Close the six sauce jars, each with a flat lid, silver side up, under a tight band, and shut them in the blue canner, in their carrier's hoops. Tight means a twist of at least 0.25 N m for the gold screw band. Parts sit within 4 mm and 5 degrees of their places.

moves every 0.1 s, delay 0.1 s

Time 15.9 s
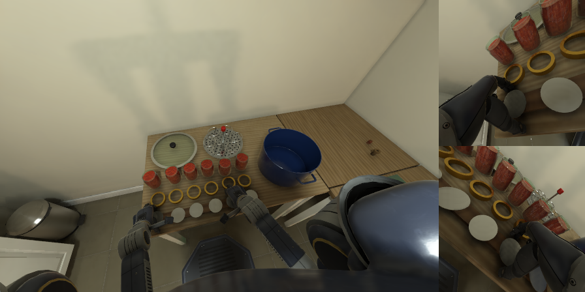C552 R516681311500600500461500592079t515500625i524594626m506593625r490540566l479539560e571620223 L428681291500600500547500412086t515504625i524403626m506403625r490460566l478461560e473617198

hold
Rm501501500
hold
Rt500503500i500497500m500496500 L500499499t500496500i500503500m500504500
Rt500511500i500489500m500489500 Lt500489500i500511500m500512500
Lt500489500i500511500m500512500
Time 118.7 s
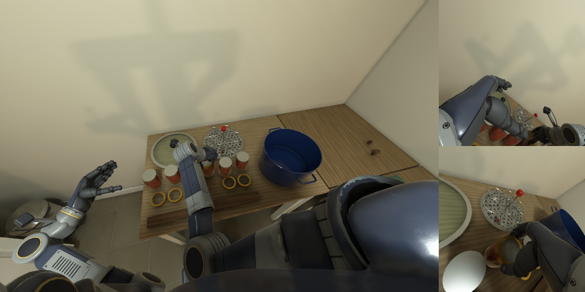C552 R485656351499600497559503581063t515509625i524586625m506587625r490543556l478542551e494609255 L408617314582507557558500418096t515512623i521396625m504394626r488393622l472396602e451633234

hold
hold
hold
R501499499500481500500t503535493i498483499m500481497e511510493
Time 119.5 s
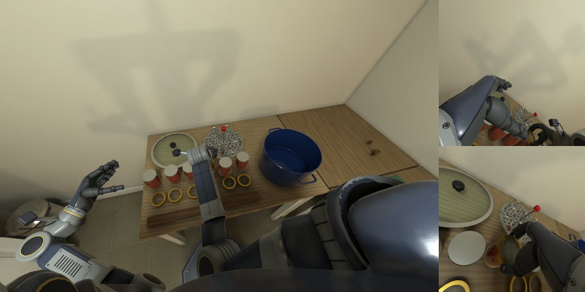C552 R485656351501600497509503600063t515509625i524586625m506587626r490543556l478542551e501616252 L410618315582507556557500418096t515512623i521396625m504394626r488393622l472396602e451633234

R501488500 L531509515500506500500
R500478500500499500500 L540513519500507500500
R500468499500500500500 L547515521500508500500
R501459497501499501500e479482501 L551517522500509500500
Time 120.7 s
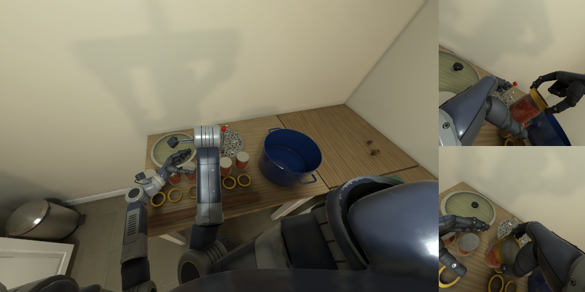C552 R486623345500600500489500599063t515509625i524586625m506587626r490543556l478542551e492607250 L471638341597506523523500403096t515512623i521396625m504394626r488393622l472396602e449633229

R501497498 L538502509
L531501507
L525501505
L517501503
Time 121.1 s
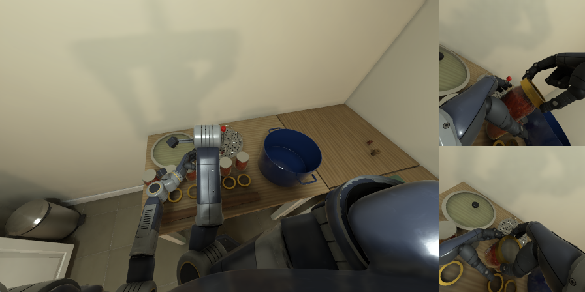C552 R486623345500600500489500599063t515509625i524586625m506587626r490543556l478542551e492606250 L487639345597507522522500403096t515512623i521396625m504394626r488393622l472396602e447633231

L510500501
L505499500
L503499500
hold
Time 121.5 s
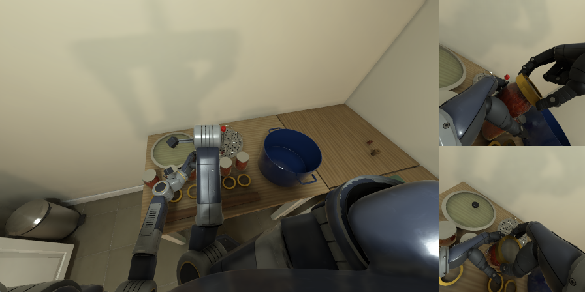C552 R486623345500600500489500599063t515509625i524586625m506587626r490543556l478542551e492606250 L490640346597507523523500403096t515512623i521396625m504394626r488393622l472396602e447633231

hold
hold
L501497498t500491502i500505501m500505500r500505500l501503502
L501495498i500505501
L502496499t500492501i500503500r500504500l500503502
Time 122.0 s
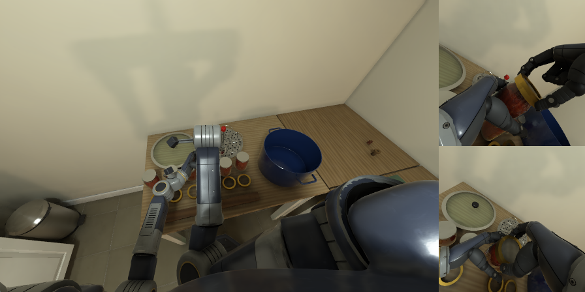C552 R486623345500600500489500599063t515509625i524586625m506587626r490543556l478542551e492606250 L491639346597507523523500403094t515508624i520401626m504396626r488396622l472397603e447633231

Lt500496500i501495499m500504500r500504500l500503501
Lt500497500i501492498m500504500r500504500l500503502
Lt500496500m500504500r500504500l500505502
Lm500505500r500504500l500505502
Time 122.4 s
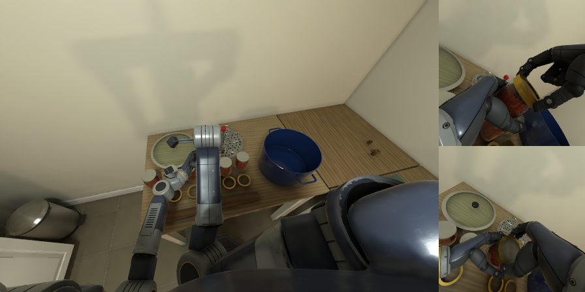C552 R486623345500600500489500599063t515509625i524586625m506587626r490543556l478542551e492606250 L491638346597507523523500403086t515501625i521399626m504401625r488402622l472402606e446633231

Lt500496500m500505500r500504500l500502501
Lt500497500m500505500r500504500l500505502
Lt500497500m500505500r500504500l500510502
Lt500497500m500505500r500505500l500503501
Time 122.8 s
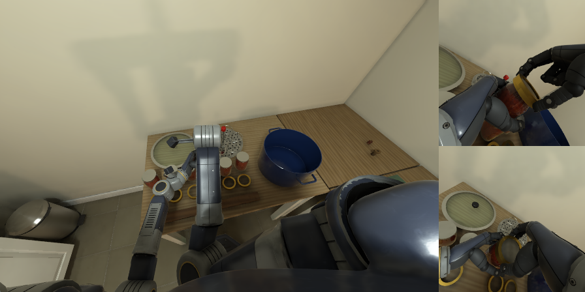C552 R486623345500600500489500599063t515509625i524586625m506587626r490543556l478542551e492606250 L491638346597507523523500403080t515497625i521396625m504407625r488406622l472408608e446633231

Lt500497500m500505500r500505500l500506500
Lt500497500m500505500r500505500l500501500
Lt500497500m500505500r500505500l500501500
Lt500497500m500505500r500505500l500498500
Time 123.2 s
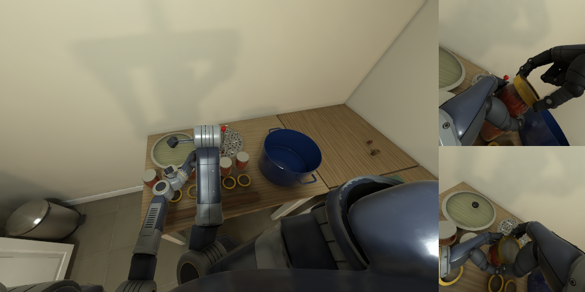C552 R486623345500600500489500599063t515509625i524586625m506587626r490543556l478542551e492606250 L491638346597507523523500403073t515493625i521396625m504414625r488413622l472414609e446633231

Lt500497500m500505500r500505500
Lt500497500m500505500r500505500
R501498498500502501500 Lt500502500m500505500r500505500
R501499499500513501500 Lm500505500r499500500
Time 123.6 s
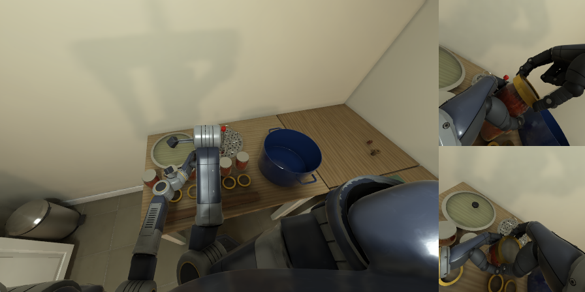C552 R486623345500600500489500599063t515509625i524586625m506587626r490543556l478542551e492606250 L491638346597507523523500403068t515491625i521396625m504420626r488418622l472412609e446633231

R500499499500526500500 Lm499505500r500499500
R500498500500539499500e492490499 Lt500498500i500501501m499500500r500495500
R500498500501547499500t504535493m500481496 Lt500492500i500504501m500500499
R501498501501545500500 Lt501487500i500506502m500502499
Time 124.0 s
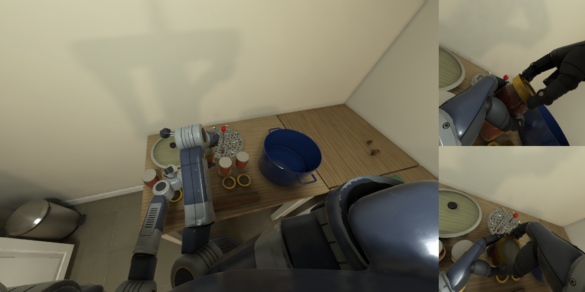C552 R486623345500600499535501594063t515509625i524586626m506587626r490543556l478542551e490603249 L491638346597507523523500403068t515493625i521398625m504423626r488416622l472412609e446633232

R501498501501538500500
R502498500500522500500 Lt500489499i500506501m500507499r500502500l501503501
R502498499500507500500 Lm500508499l501504501
Li500502500m500508498
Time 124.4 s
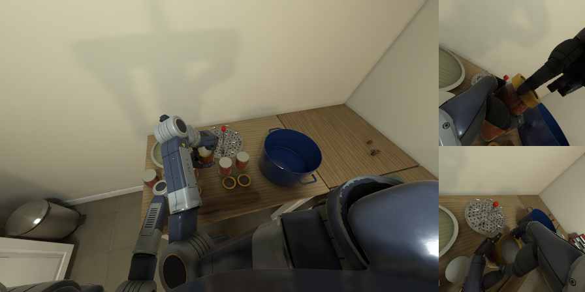C552 R486623345500600500572501569063t517509625i524587626m506587626r490543556l478542551e485597253 L491638346597507523523500403058t515487624i521405627m504422626r488416622l472411609e447633231

Lt500492499r500502500
Rt501535493 Lt500494500i499500500m500505499r500501500l500502501
Lt500498500i500501500m500502500l500501500
Lt500501500i500499500m500499500r500498500l500499500
Lt500501500i501498500m500498500r500496500l500498500
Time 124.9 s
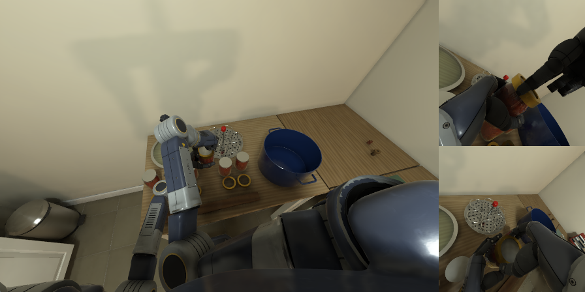C552 R486623345500600500572501569063t517509625i524586626m506587626r490543556l478542551e485597254 L491638346597507523523500403059t516488624i521406627m504423626r488417622l472412609e447633231

Lt500502500i500496500m500496500r500495500l500496499
Lt500503500i500496499m500496499r500495500
Lt499516500i500495498m500481499r500487500l501495498
Rt500535493i498482499 Lt500525497i500494498m500475499r500481500l500487494
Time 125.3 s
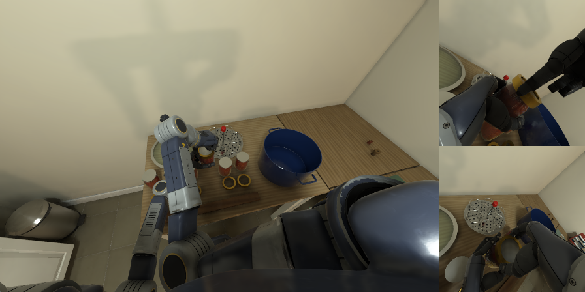C552 R486623345500600500572500569063t517509625i524586626m506587625r490543556l478542551e485597253 L491638346597507523523500403067t516492624i521403627m504418626r488411622l472409609e447633231

Lt500521497i500491497m500479500l500488494
R501498499501500500500 Lt500508499i500490497l500492496
Li500493498
Li500496499
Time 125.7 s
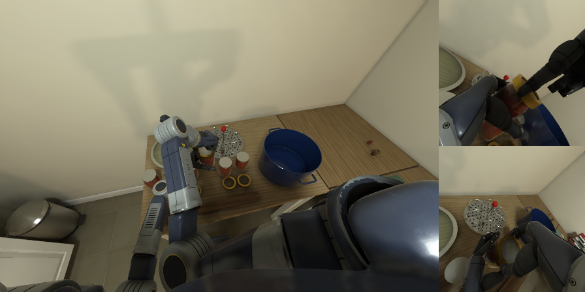C552 R486623345500600500572500569063t516509625i524586626m506587625r490543556l478542551e485597253 L491638346597507523523500403096t515515622i521396625m503394626r488394622l472396602e447633231

R501498499500499500500
R501498499500490500500
R501498499500479500500e508511492
R501498498500469500500
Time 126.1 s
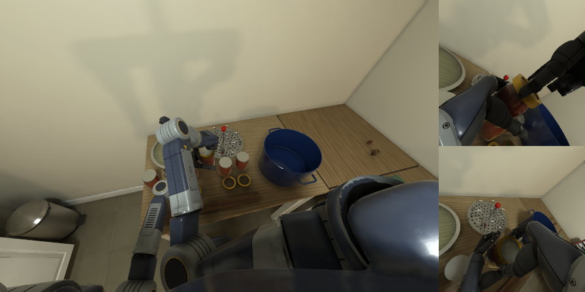C552 R486623345500600500564500577063t516509625i524586626m506587625r490543556l478542551e486598252 L491638346597507523523500403096t515513623i521395625m503394626r488393622l472395602e447633231

R501498497500462500500
R502498497500459500500
R502498498500460500500e509512502
R501498499501466500500
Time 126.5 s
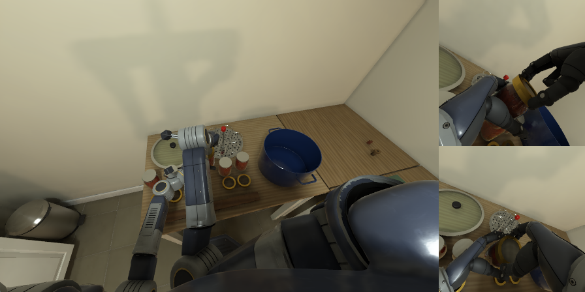C552 R486623345500600500512500599063t515509625i524586626m506587625r490543556l478542551e490603248 L491638346597507523523500403096t515513623i521395625m503394626r488393622l472395602e446633232

R501498500501474500500
R501499499500484500500
R501499498500492500500
R501498498500496500500 L500499498
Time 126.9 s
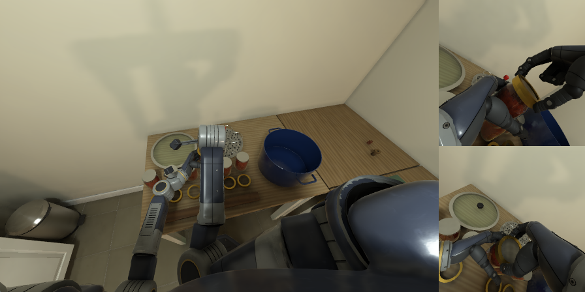C552 R486623345500600500478500598063t515509625i524586626m506587625r490543556l478542551e492606250 L491638346597507523523500403096t515513623i521395625m503394626r488393622l472395602e446633231

hold
hold
hold
hold
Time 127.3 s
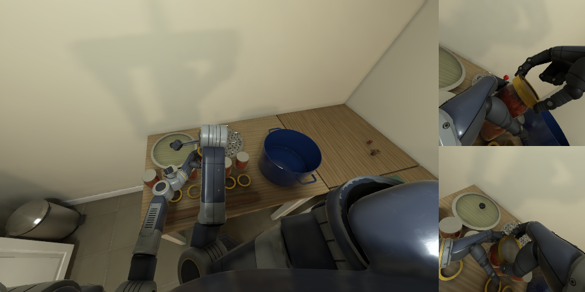C552 R486623345500600500476500597063t515509625i524586626m506587625r490543556l478542551e492607251 L491638346597507523523500403096t515513623i521395625m503394626r488393622l472395602e447633231

Lt500493502i500505501m501505500r500505500l500504502
L502499498
Lt500493501
Lt500495500i500495499m500504500r500504500
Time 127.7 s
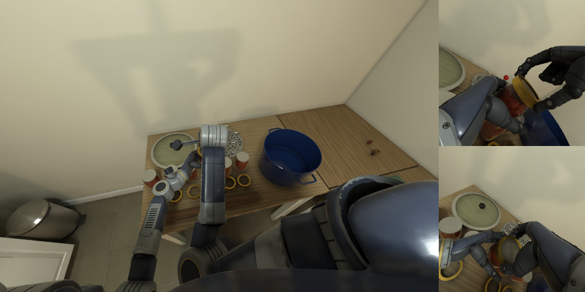C552 R486623345500600500476500597063t515509625i524586626m506587625r490543556l478542551e492607251 L491638346597507523523500403091t515507625i521403627m504398626r488398622l472399604e447633231

Li500493498m500504500
Lt500496500m500504500r500504500l500496498
Lt500495500m500504500r500504500
Lm500504500r500504500
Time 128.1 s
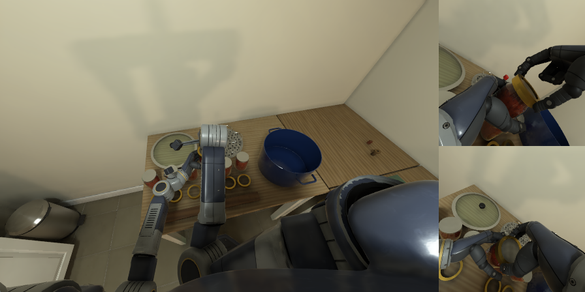C552 R486623345500600500476500597063t515509625i524586626m506587625r490543556l478542551e492607251 L491638346597507523523500403086t515501625i521398625m504402626r488402622l472397603e447633231

Lt500496500m500504500r500504500
Lt500496500m500505500r500504500
Lt500496500m500505500r500504500
Lt500496500m500505500r500504500
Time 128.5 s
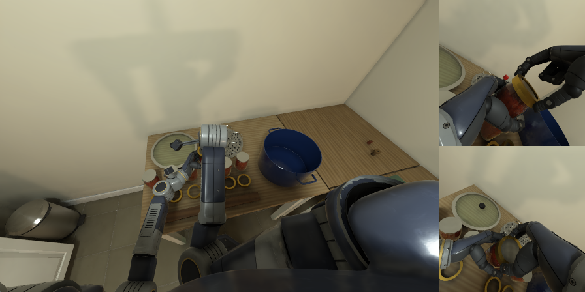C552 R486623345500600500476500597063t515509625i524586626m506587625r490543556l478542551e492607251 L491638346597507523523500403078t515496625i521397625m504408626r488408622l472395602e447633231

Lt500496500m500505500r500504500
Lt500496500m500505500r500504500
Lt500496500m500505500r500504500
Lt500497500m500505500r500504500
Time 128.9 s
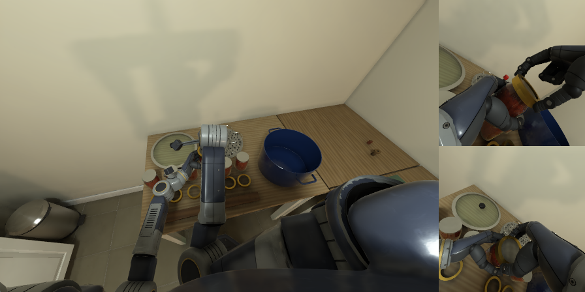C552 R486623345500600500476500597063t515509625i524586626m506587625r490543556l478542551e492607251 L491638346597507523523500403070t515491625i521397625m504414626r488413622l472395602e447633231

Lt500497500m500505500r500504500
R501498499500502500500 Lt500497500m500505500r500505500
R501498499500514500500 Lt500502500m500505500r500505500
R500498499500527501500 Lt500501500m500501500r500497500
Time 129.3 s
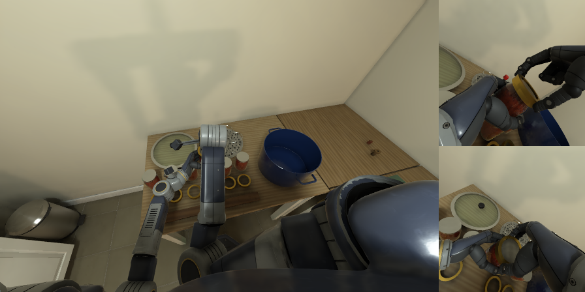C552 R487623345500600500480500598063t515509625i524586626m506587625r490543556l478542551e492606251 L491638346597507523523500403065t515489625i521397625m504420626r488417622l472395602e446633231

R500499499500539500500e493490493 Lt500495500i500502501r500495500
R501499499500547500500 Lt500489499i500504501m500501499
R500498500500545500500 Lt500487499i500506502m500503499r500499499l500501501
R500497500500537499500 Lt501491499m500504499
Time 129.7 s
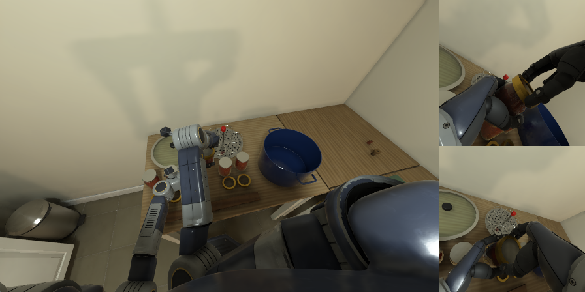C552 R486623345499600500540501592063t515509625i524586626m506587626r490543556l478542551e489602248 L491638346597507523523500403060t515485624i521400626m504421626r488413622l472395602e447633231

R502498500501522499500 Lt501491499i500506501m500507498r500501500
Lr500502500l500501501
R502497499500501500500 Li500504501m500507499
R502497499 Li500501500
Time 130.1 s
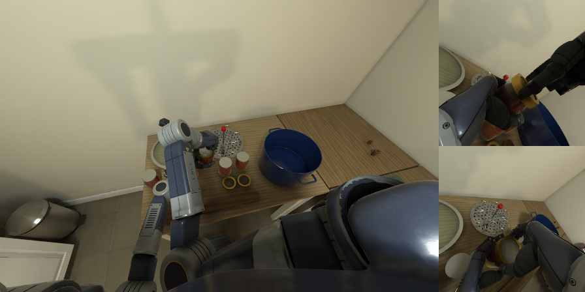C552 R486623345500600500563500578063t515509625i524586626m506587626r490543556l478542551e486598251 L491638346597507523523500403056t515483624i521405627m505421625r488415621l473398603e447633231

Lt500494500i500501500m500506499r500501500
Lt500498500m500502499r500500501
Lt500501500i500499500m500499500r500499500l500499500
Lt500502500i500498500m500498500r500497500l500499499
Lt500503500i500497500m500497500r500496500
Lt500503500i500497499m500496499r500495500
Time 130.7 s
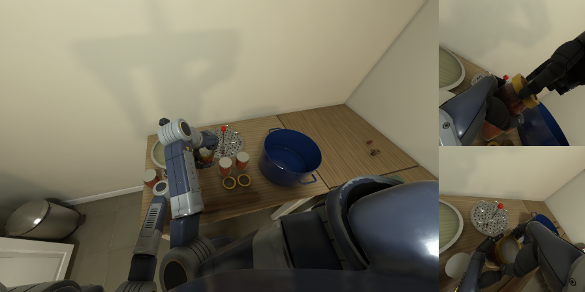C552 R486623345500600500563500578063t515509625i524586626m506587626r490543556l478542551e486597251 L491638346597507523523500403060t516486624i521403627m505420626r488414622l473398604e447633231

Lt499518500i500495498m500482499r500488500l499497498
Lt500527498i500494498m500476500r500483500l499496498
Lt500525497i500491497
Lt500510498i500494498m499491500r500492499
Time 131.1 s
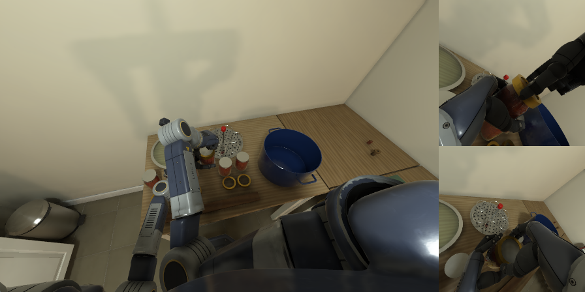C552 R486623345500600500563500578063t515509625i524586626m506587625r490543556l478542551e486597251 L491638346597507523523500403087t515503624i521400626m505402626r488401622l473399604e447633231

Lt499500500
Lt500497501
hold
hold
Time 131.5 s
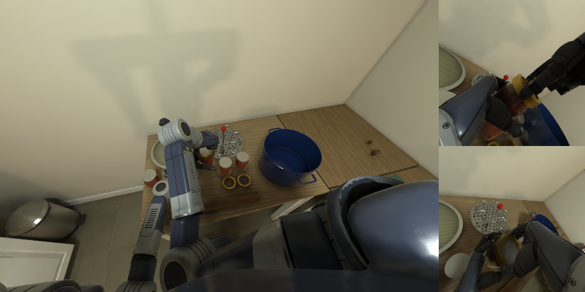C552 R486623345500600500563500578063t515509625i524586626m506587625r490543556l478542551e486598251 L491638346597507523523500403096t515513623i521396625m504394626r488393621l472396602e447633231

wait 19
Rt503535493
hold
hold
hold
hold
hold
hold
hold
hold
hold
hold
hold
hold
hold
hold
hold
hold
R501498499500499500500
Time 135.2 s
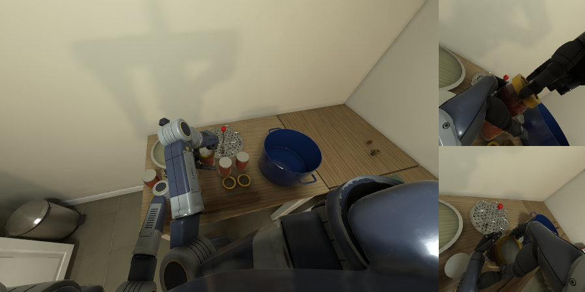C552 R486623345500600500563500578063t515509625i524586626m506587625r490543556l478542551e486598251 L491638346597507523523500403096t515512623i521396625m504394626r488393621l472396602e447633231

R501498498500490500500e504507498
R501499498500479500500
R501499498500469500500
R501498498500462500500
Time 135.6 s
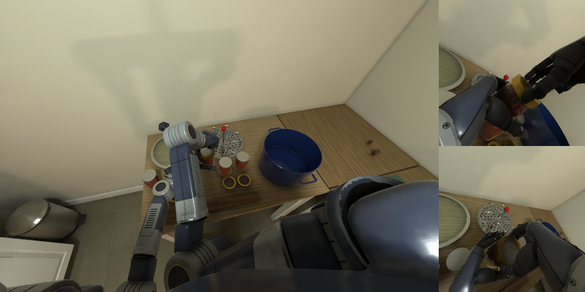C552 R486623345500600500544500590063t515509625i524586626m506587625r490543556l478542551e487600249 L491638346597507523523500403096t515512623i521396625m504394626r488393621l472396602e447633231

R502498498500459500500e509511500
R502497499500460500500
R503498499501466500500
R502499499501474501500
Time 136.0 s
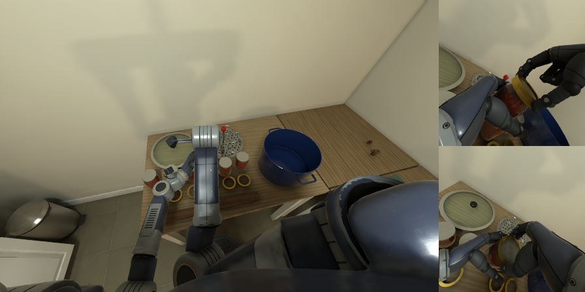C552 R486623345500600500486500599063t516509625i524586626m506587625r490543556l478542551e491604249 L491638346597507523523500403096t515512623i521396625m504394626r488393621l472396602e446633231

R501498498500484501500
R501498498500491500500
hold
hold
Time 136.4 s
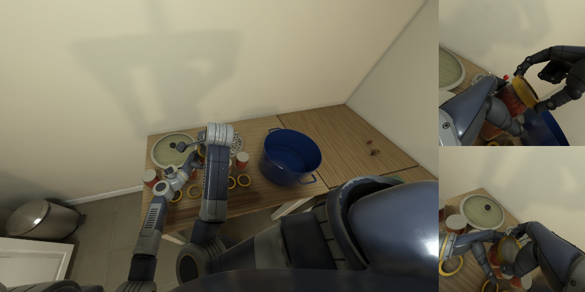C552 R487623345500600500464500593063t516509625i524586626m506587625r490543556l478542551e491606252 L491638346597507523523500403096t515512623i521396625m504394626r488393621l472396602e447633231

hold
hold
hold
hold
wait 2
